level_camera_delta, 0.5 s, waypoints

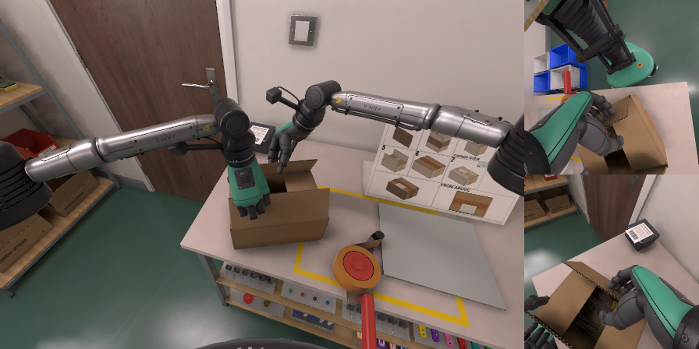R 40 416 435, -24 85 -46, -27 40 88, 47, tips 15 17 125, 21 77 125, 3 82 126, -13 79 121, -27 79 110. L -46 420 329, -3 87 49, -27 -48 83, 46, tips 15 -18 124, 21 -77 125, 4 -81 126, -12 -77 121, -27 -79 109. Base. Head 0 45. Camera 1433, 0 72 69, 100 0 0

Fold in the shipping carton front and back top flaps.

R502522474504501504494t500500500i501498500m501488498r501497501l500501500 L495522528491495494494t500500500i500501500m499510499r500500500l500500500
